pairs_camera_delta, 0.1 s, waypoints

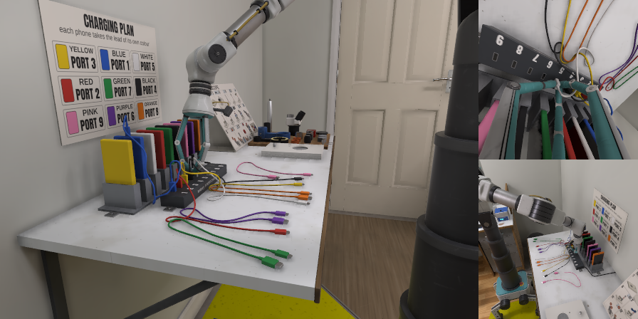R -123 29 844, -8 100 0, -30 -3 -95, 1, tips 0 -11 196, 3 3 200, -3 3 200. Base. Camera 286, -2 -97 -25

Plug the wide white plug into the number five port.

position x=+0 y=+1 z=+1 rotation rx=+0.1 ry=+0.0 rz=-0.1 grip=+26 thumb thumb_x=+0 thumb_y=-14 thumb_z=+0 index index_x=+12 index_y=+6 index_z=+0 middle middle_x=-12 middle_y=+5 middle_z=+0 | base forward=+0 left=+0 turn_left=+0.0
